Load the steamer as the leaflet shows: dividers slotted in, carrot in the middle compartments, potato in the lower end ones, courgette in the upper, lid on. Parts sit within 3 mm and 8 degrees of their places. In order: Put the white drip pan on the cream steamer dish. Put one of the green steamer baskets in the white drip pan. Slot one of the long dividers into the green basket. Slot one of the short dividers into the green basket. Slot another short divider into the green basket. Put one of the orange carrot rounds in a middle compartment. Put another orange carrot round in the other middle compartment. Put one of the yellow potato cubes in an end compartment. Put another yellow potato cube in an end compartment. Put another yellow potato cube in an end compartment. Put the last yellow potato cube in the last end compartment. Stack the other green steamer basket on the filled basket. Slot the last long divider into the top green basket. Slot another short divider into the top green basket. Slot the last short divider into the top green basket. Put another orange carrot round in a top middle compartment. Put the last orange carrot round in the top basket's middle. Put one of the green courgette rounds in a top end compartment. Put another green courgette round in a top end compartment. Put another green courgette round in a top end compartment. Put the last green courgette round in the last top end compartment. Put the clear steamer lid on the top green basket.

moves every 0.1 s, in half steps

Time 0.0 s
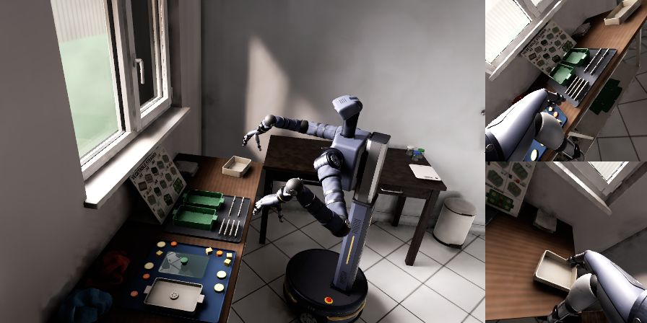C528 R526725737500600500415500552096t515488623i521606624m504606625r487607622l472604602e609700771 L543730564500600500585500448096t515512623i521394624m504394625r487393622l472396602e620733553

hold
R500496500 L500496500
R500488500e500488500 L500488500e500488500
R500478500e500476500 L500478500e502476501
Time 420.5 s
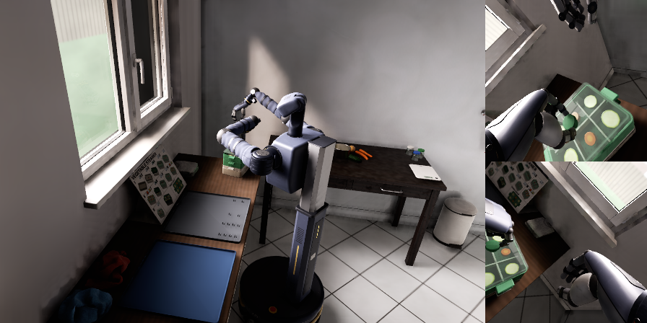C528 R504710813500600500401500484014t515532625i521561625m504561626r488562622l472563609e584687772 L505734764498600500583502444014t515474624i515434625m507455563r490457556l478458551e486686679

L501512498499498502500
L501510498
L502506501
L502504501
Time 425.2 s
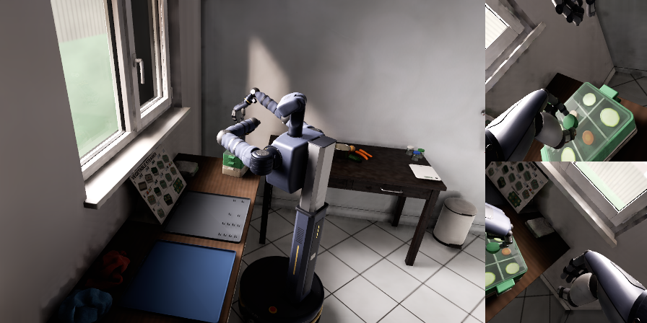C528 R504710813500600500401500484014t515532625i521561625m504561626r488562622l472563609e584687772 L504737764497600500583502445014t516473624i516433626m507455563r490457556l478458551e486688679

hold
hold
L500500500
hold
L500500500
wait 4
L497500501
hold
Lt503482495i502516495
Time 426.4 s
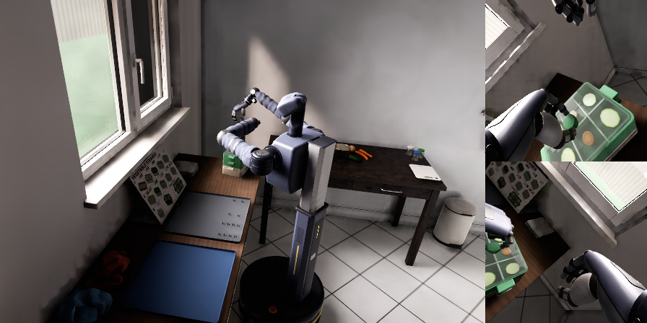C528 R504710813500600500401500484014t515532625i521561625m504561626r488562622l472563609e584687772 L504737764497600500583502445014t516473624i516434625m507455563r490457556l478458551e486688679

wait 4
Rt500491500i500509501m500509500r500509500l500509500 Lt501490498i501509498
Rt500483500i500517501m500517500r500513500l500513501 Lt501500500i500501500
Rt500476500i500524500m500523500r500520500l499523500 Lt500502500i500498500
Rt500473500i500526500m500525500r500524500l500526497 Lt500503500i500497500
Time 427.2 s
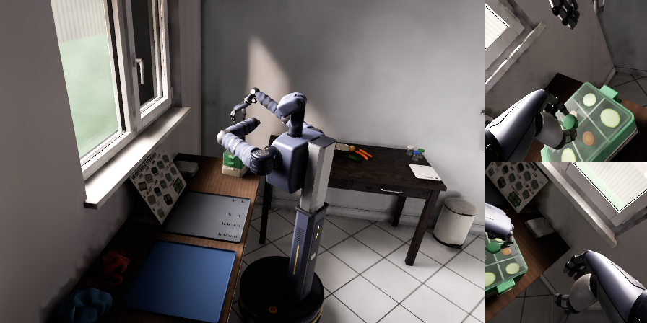C528 R504710813500600500401500484051t515514625i521580626m504580626r487578622l472582610e584687772 L504737764497600500583502445017t516476625i516432626m507455563r490457556l478458551e486688679

Rt500474500i500523500m500527500r500524501l500522494 Lt500503500i500496500
Rt500480499i500521499m500522500r500522500l501515494 Lt500507500i500493500m500501503r500501502l500501501
Rt500487498m500514499r500514499l500510495 Lt500515500i500485500m500501507r500503503l500501504
Rr500510499l500507497 Lt499521500i499479500m500502507r500502506l500501503
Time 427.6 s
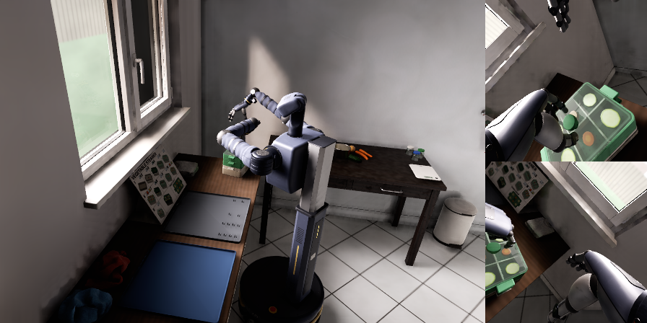C528 R504710813500600500401500484096t515490624i521604625m504605626r487602622l472601604e584687772 L504737764497600500583502445027t516482625i516424626m507456565r490459558l478459552e486688679

Rr500505499 Lt499525500i499475500m500501507l501501505
Lt500521499i500481499m500500505r500500503l500500503
Lt500515498i500486498r500500502l500500503
Lm499499502r500500502l500500502
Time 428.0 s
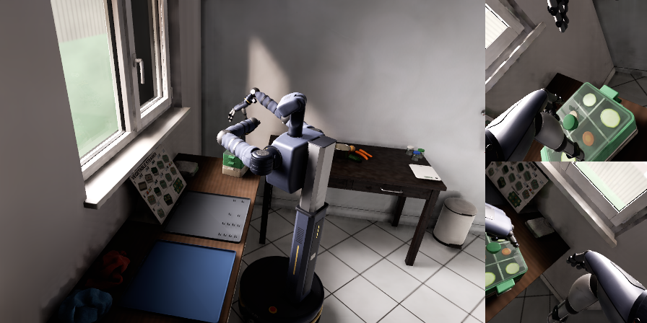C528 R504710813500600500401500484096t515488623i521605624m504606625r487607622l472603603e584687772 L504737764497600500583502445069t515510624i515397624m507456573r490460563l478460557e486688679

Li500497499r500500502
Lr500500502
Lr500500502l500500501
hold
L496488499500502500500
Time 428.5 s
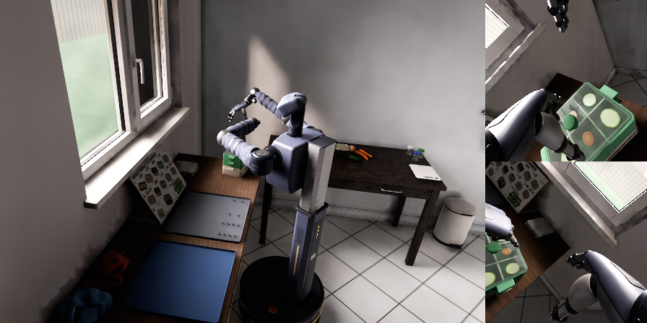C528 R504710813500600500401500484096t515488623i521605624m504606625r487607621l472603603e584687772 L504737764497600500583502445072t515512623i515395624m506456574r490460566l478460559e486688679

L489466496501506498500l501501501e485478489
L474454489501514498500e471470480
L458458480500524500500
L446466473500530500500
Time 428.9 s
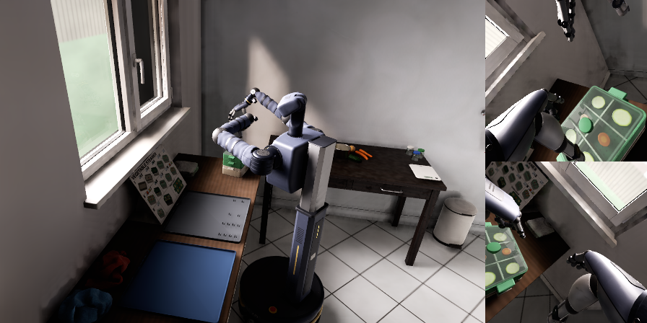C528 R504710813500600500401500484096t515488623i521605624m504606625r487607621l472603603e584687772 L497728761497600500575502434072t515512623i515395624m506456574r490460566l479461560e480683674

L442468472501534498500
L442468472499534497500
L443468475499532497500
L445470475500534500500
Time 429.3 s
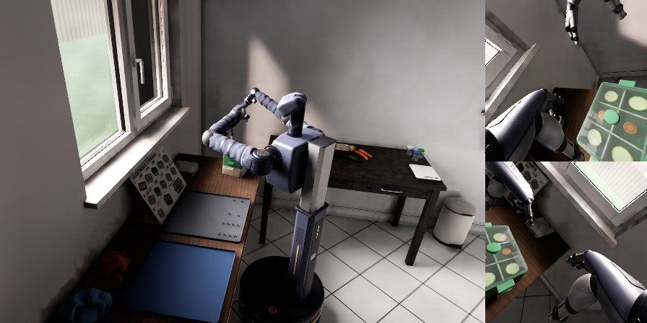C528 R503710813500600500401500484096t515488623i521605624m504606625r487607621l472603603e584687772 L485721755499600501556501417072t515512623i515395624m506456574r490460566l479461560e468682662

L441472474500534500500e463492448
L439474475499532497500e467492447
L441472476499532497500
L442472477500532500500
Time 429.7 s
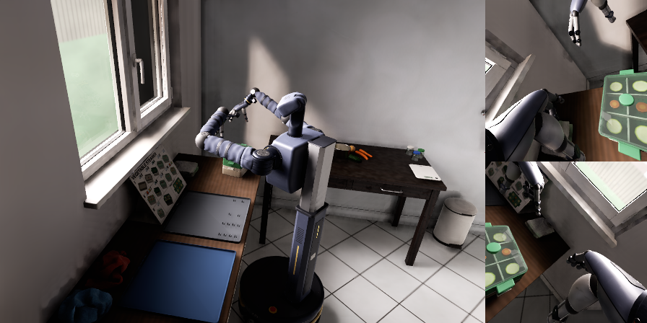C528 R503710813500600500401500484096t515488623i521605624m504606625r487607621l472603603e584687772 L472715750500600500533500406072t515512623i515395624m506456574r490460566l479461560e460680651

L444474479500532500500
L455478483500526500500
L472486489500516500500
L485492493498508499500
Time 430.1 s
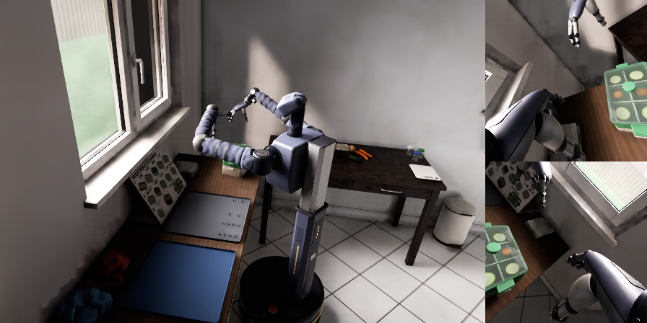C528 R503710813500600500401500484096t515488623i521605624m504606625r487607621l472603603e584687772 L463711747500600500518500402072t515512623i515395624m506456574r490460566l479461560e458681645

L495496496498504499500
L498498499500502500500
hold
hold
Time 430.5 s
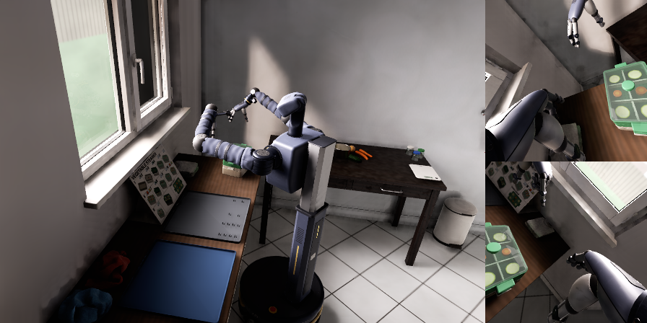C528 R504710813500600500401500484096t515488623i521605624m504606625r487607621l472603603e584687772 L463711746500600500516500401072t515512623i515395624m506456574r490460566l479461560e458681645

hold
hold
hold
hold
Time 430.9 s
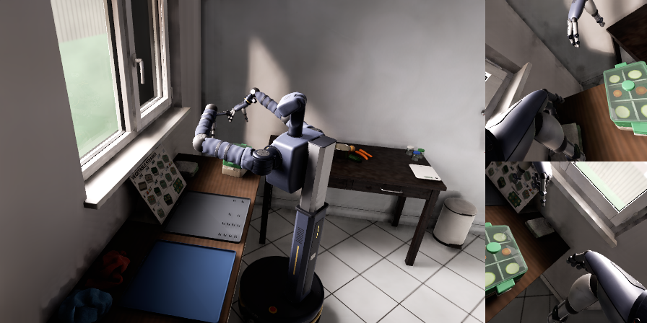C528 R504710813500600500401500484096t515488623i521605624m504606625r487607621l472603603e584687772 L463711746500600500516500401072t515512623i515395624m506456574r490460566l479461560e458681645

hold
hold
hold
hold
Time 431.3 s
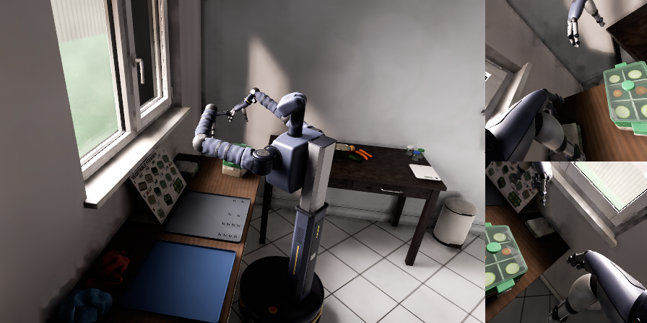C528 R503710813500600500401500484096t515488623i521605624m504606625r487607621l472603603e584687772 L463711746500600500516500401072t515512623i515395624m506456574r490460566l479461560e458681645

done
